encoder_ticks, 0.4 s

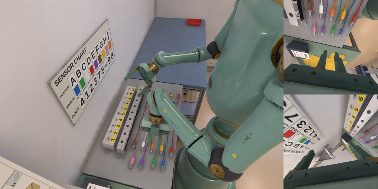R joints 10 13 -24 87 87 -43 60, 484 -33 256, 54 79 -30, -49 1 -87, 110. L joints 12 17 -40 102 66 -154 12, 329 215 179, 0 42 -91, -100 0 0, 24. Torso joints 543. Base. Camera 269 549 836, 20 -67 -72, -97 -24 -5
2165,2192,1778,3032,3037,1557,2726,110,2190,2241,1589,3203,2795,301,2179,24,543,0,0,2048

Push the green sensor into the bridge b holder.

2308,2224,1574,3026,3071,1174,2622,110,2191,2242,1588,3203,2794,303,2178,24,543,0,0,2048
